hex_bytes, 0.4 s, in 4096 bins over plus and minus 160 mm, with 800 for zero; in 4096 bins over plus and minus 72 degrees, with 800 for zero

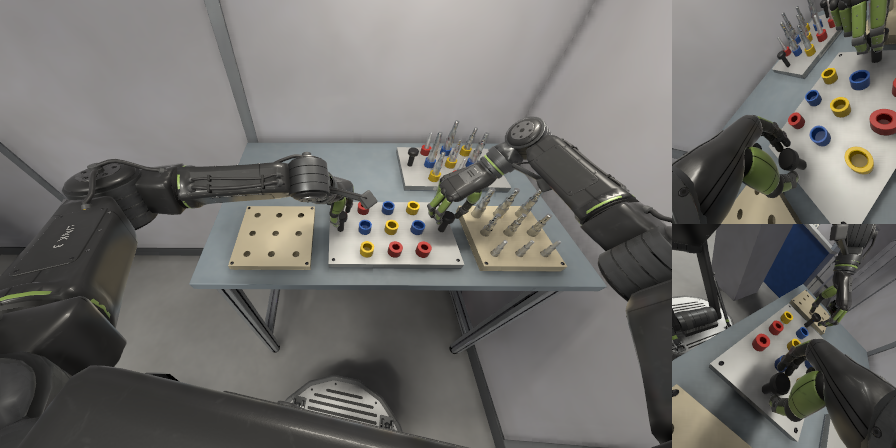R 281 468 408, -1 100 0, -98 -1 -18, 38, tips 15 20 124, 24 73 125, 6 73 125, -10 40 66, -22 39 60. L 11 467 411, 1 100 1, -40 1 -92, 38, tips 15 -20 124, 24 -73 125, 7 -73 125, -10 -40 66, -21 -39 60. Base. Camera 550, 0 77 63, 100 0 0

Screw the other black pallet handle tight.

7F77F280480B80381BB428078438008007C18008007BF8008008008008008008008057FB80F80080080DB168027CA8008008418007F3834801800800800800800800800800800
